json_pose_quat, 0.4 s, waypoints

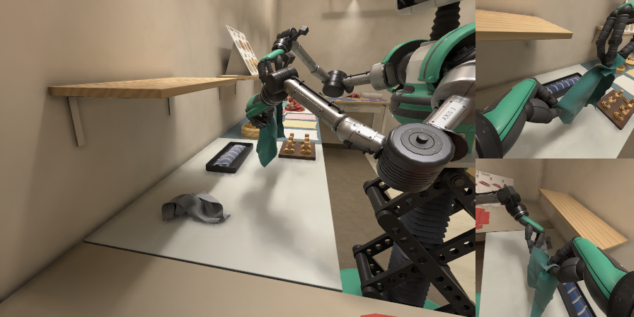R 504 -56 352, -18 31 -93, 67 73 12, 0, tips 15 39 125, 23 51 126, 3 49 125, -13 47 122, -27 49 110. L 505 67 250, -19 -68 -71, -96 27 0, 0, tips 15 -39 125, 19 -50 125, 4 -48 126, -13 -47 122, -28 -48 109. Base. Camera 377 911 406, 25 -91 -33, -97 -26 0
{"right": {"position": [0.504, -0.056, 0.352], "rotation": [0.140, -0.347, -0.920, -0.117], "gripper": 0.000, "thumb": [0.015, 0.039, 0.125], "index": [0.023, 0.051, 0.126], "middle": [0.003, 0.049, 0.125], "ring": [-0.013, 0.047, 0.122], "little": [-0.027, 0.049, 0.110]}, "left": {"position": [0.505, 0.067, 0.250], "rotation": [0.306, 0.558, -0.736, 0.230], "gripper": 0.000, "thumb": [0.015, -0.039, 0.125], "index": [0.019, -0.050, 0.125], "middle": [0.004, -0.048, 0.126], "ring": [-0.013, -0.047, 0.122], "little": [-0.028, -0.048, 0.109]}, "base": [0.000, 0.000, 0.000]}

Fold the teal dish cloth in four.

{"right": {"position": [0.516, -0.057, 0.332], "rotation": [0.199, -0.432, -0.868, -0.144], "thumb": [0.017, 0.061, 0.116], "index": [0.020, 0.038, 0.121], "middle": [0.005, 0.045, 0.122], "ring": [-0.013, 0.047, 0.121]}, "left": {"position": [0.516, 0.092, 0.264], "rotation": [0.231, 0.589, -0.752, 0.182], "thumb": [0.018, -0.066, 0.115], "index": [0.019, -0.035, 0.120], "middle": [0.005, -0.041, 0.122], "ring": [-0.013, -0.048, 0.122]}}
